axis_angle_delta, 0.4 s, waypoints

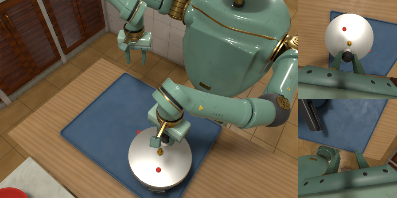R 401 -210 259, 0 0 -100, 54 -84 0, 46. L 577 67 234, -1 0 -100, 0 -100 0, 31. Base. Camera 847 217 846, -46 -37 -80, -64 77 0

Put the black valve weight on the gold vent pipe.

right position: 0.0 0.0 0.0
left position: 1.0 -0.2 -0.7; rotation: 0.15 -0.98 0.08 0.7; gripper: 0.0
base: 0.0 0.0 0.0
